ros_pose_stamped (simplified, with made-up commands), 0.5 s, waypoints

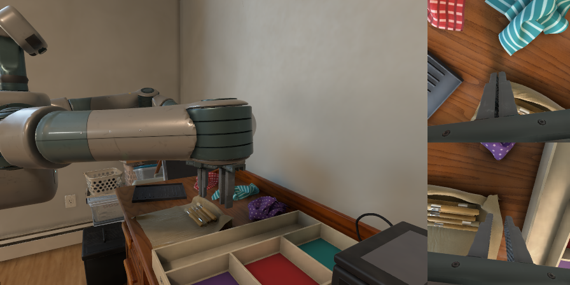R 581 -275 96, 0 0 -100, -4 -100 0, 22. L 621 -52 37, 0 1 -100, 55 -83 0, 2. Base. Camera 158 -876 423, 52 84 -18, 85 -52 2
right_pose: {position: {x: 0.5805, y: -0.2753, z: 0.0961}, orientation: {x: 1.000, y: -0.021, z: 0.001, w: 0.000}}
right_gripper: {position: 0.0219}
left_pose: {position: {x: 0.6213, y: -0.0522, z: 0.0365}, orientation: {x: -0.958, y: -0.287, z: -0.003, w: 0.003}}
left_gripper: {position: 0.0023}
base: {forward: 0.0000, left: 0.0000, turn_left: 0.000}

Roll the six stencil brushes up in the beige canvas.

right_pose: {position: {x: 0.5805, y: -0.2753, z: 0.0959}, orientation: {x: 1.000, y: -0.021, z: 0.001, w: 0.000}}
left_pose: {position: {x: 0.6272, y: -0.0508, z: 0.0396}, orientation: {x: -0.958, y: -0.287, z: -0.003, w: 0.003}}
left_gripper: {position: 0.0054}
